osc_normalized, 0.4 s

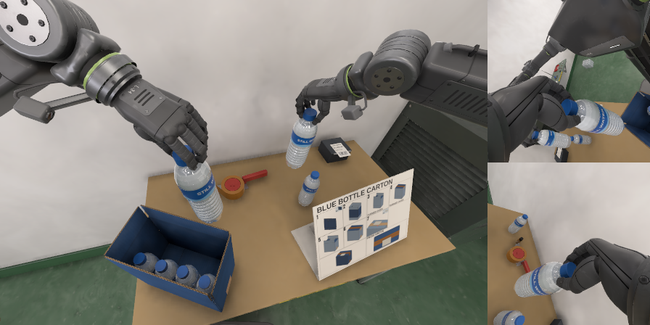R 556 -154 513, 25 -5 -97, 65 75 13, 23, tips 14 20 105, 17 55 105, 3 56 105, -10 51 102, -23 52 92. L 352 89 575, 12 -22 -97, 50 85 -13, 23, tips 13 -20 104, 18 -56 106, 3 -55 105, -10 -49 103, -23 -51 92. Base. Head 1 47. Camera 147 -6 792, 67 2 -74, 2 -100 -1

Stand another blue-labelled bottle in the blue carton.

[-0.045, 0.039, 0.022, -0.006, -0.009, 0.000, 0.81, -0.004, -0.015, 0.002, 0.004, 0.008, 0.002, 0.000, 0.000, 0.000, 0.000, 0.000, 0.000, 0.000, 0.000, 0.000, -0.046, 0.040, 0.009, -0.009, -0.010, 0.000, 0.80, -0.005, 0.020, 0.007, -0.002, -0.018, 0.002, 0.003, -0.006, 0.004, 0.000, 0.000, 0.000, 0.000, 0.000, 0.000, -0.245, 0.168, -0.005, 0.000, 0.000]
